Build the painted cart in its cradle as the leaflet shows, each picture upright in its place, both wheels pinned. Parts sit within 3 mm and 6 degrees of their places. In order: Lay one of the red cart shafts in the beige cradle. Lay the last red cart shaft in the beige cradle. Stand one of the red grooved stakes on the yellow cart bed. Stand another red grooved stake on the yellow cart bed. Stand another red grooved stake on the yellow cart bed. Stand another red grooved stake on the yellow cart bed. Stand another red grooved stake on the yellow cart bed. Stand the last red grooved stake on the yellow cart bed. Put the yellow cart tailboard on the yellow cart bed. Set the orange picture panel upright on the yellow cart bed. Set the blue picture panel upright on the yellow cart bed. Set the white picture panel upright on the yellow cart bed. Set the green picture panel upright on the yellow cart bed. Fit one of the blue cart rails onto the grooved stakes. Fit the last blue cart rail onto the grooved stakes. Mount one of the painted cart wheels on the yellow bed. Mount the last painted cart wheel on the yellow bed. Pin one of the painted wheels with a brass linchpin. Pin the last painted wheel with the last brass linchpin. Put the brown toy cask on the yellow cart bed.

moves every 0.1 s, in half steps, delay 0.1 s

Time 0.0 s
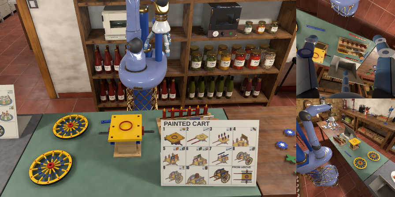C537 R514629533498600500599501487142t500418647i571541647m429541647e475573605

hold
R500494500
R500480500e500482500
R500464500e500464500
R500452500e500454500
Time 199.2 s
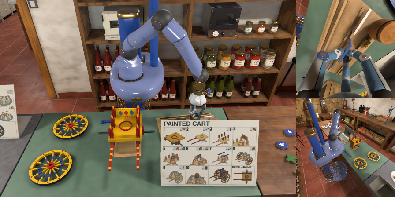C537 R561712493499600501512502401001t500488646i505504646m494504646e514585510

hold
R484490489501492502500
R466478476502482503500
R451468467503472505500
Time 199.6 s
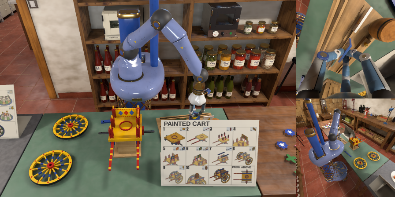C537 R557709490497600502521503402001t500488646i505504646m494504646e510584508

R443462462504466507500
R441458459505466508500e443482477
R440456457505464508500
R437456459505464508500
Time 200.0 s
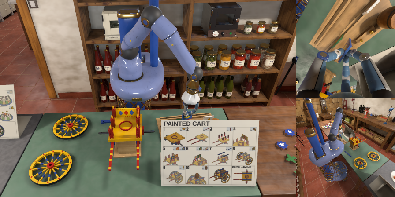C537 R545701483492600504542507410001t500488646i505504646m494504646e498579505

R436454462506464510500
R439452460506464510500
R440452457505464508500
R437456457507464507500
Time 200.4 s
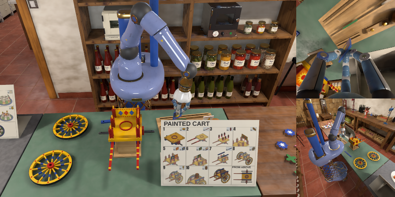C537 R532691475485599505564513424001t500488646i505504646m495504646e488575505

R435456456508464509500
R436456458508466509500
R436454462508466509500
R436458462508464509500m517489488
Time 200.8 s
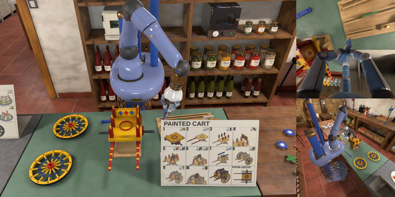C537 R517681467479598506580521444001t500488646i505504646m495504646e480572506

R437460457508464509500
R440458453508466509500
R440456453510466508500
R440456453510464508500
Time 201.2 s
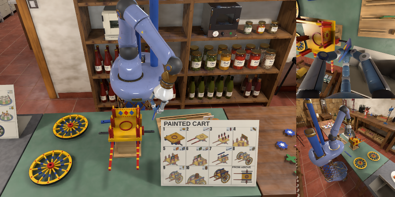C537 R504672457472596506591528469001t500488646i505504646m495504646e474571507

R439458456511464510500
R441458459511466510500
R447464465510470508500
R460490473506476506500
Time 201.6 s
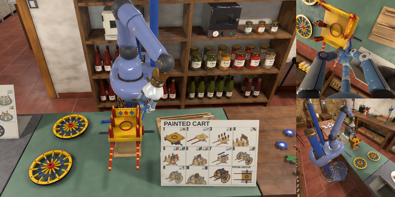C537 R491663449466594506594535494001t500488646i505504646m495504646e469571506

R473516484505486504500
R489518493502494503500
hold
hold
